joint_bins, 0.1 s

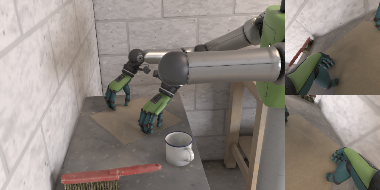R joints 54 28 -52 77 61 -61 -10, 658 -119 15, 2 1 -100, 72 69 2, 46, tips 15 16 124, 21 77 125, 4 77 125, -12 78 122, -27 80 109. L joints 91 13 -114 103 59 -94 139, 498 45 15, 2 0 -100, -73 -68 -2, 46, tips 13 -16 124, 21 -77 125, 4 -77 125, -12 -78 122, -27 -80 109. Camera 350 1045 625, 16 -89 -43, -99 -15 -4

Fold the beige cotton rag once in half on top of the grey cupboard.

128 128 128 129 128 127 128 74 128 128 128 128 127 128 128 127 128 128 127 128 128 127 128 128 128 128 129 128 127 128 73 128 126 128 128 129 128 128 129 128 128 129 128 128 129 128
